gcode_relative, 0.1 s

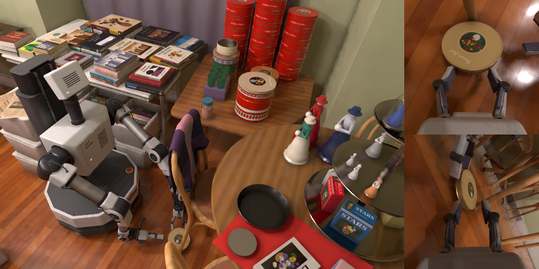R 528 -98 78, 86 42 -29, 46 -37 81, 42. L 600 13 52, 23 -51 -83, -91 -42 0, 69. Camera 999 -761 1671, -25 69 -68, 93 37 4

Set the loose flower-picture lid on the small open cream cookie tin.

T2 G91 G1 X0.0 Y0.0 Z0.0 A0.0 B0.0 C0.0 S68.0
